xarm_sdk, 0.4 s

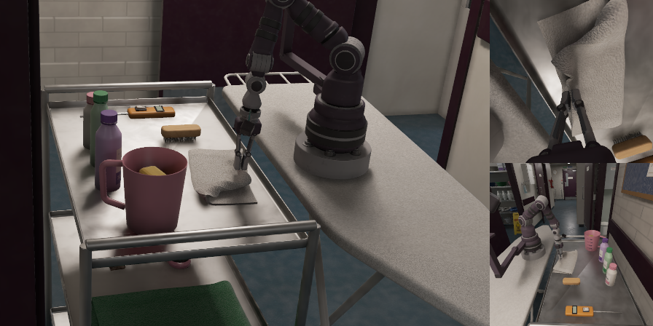R 203 -29 880, 7 -1 -100, 99 -12 8, 3. Camera 759 1489 1677, -31 -84 -44, -95 30 9
arm.set_servo_cartesian([203.5, -28.9, 880.4, 175.7, -0.2, 83.1])
arm.set_gripper_position(32)

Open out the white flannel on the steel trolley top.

arm.set_servo_cartesian([219.4, -31.0, 886.3, 180.0, 0.0, 82.6])
arm.set_gripper_position(0)
